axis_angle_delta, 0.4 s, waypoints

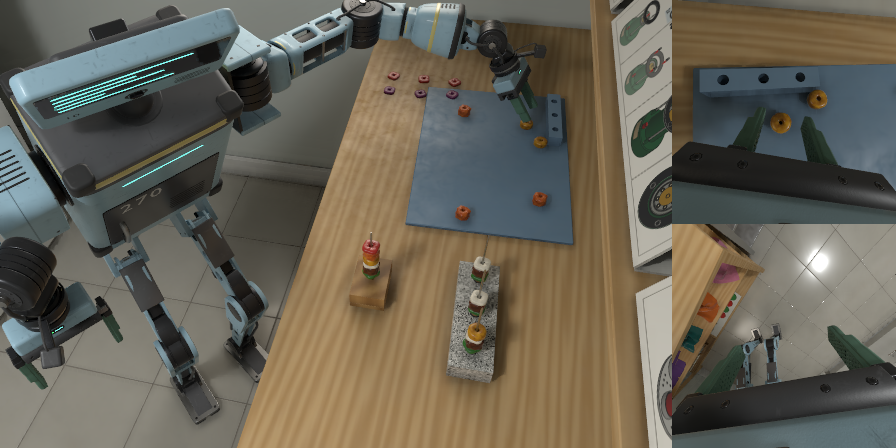R 431 -291 243, 0 0 -100, 0 -100 0, 110. L 375 849 60, 53 23 -82, 40 -92 0, 48. Base. Camera 1048 -246 1055, -53 38 -76, 62 78 -4

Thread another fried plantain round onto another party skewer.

right position: 0.0 0.0 0.0
left position: 0.1 0.0 -3.4
base: 0.0 0.0 0.0
